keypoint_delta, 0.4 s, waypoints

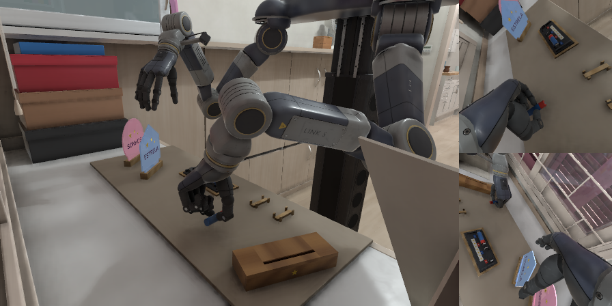R -178 117 761, 0 100 0, -33 0 -94, 96, tips 15 -12 123, 21 106 124, 4 106 125, -13 107 122, -28 104 102. L -23 290 450, 13 98 -12, 73 -18 -66, 3, tips 18 -33 107, 18 -58 108, 6 -44 71, -10 -40 63, -21 -40 57. Base. Camera 328, 0 32 95, 100 -2 0

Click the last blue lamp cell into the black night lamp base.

R500500500t500500500 L481483573497505531495501511t500496498i501506498m500500495r500500496l501499497 B500500500
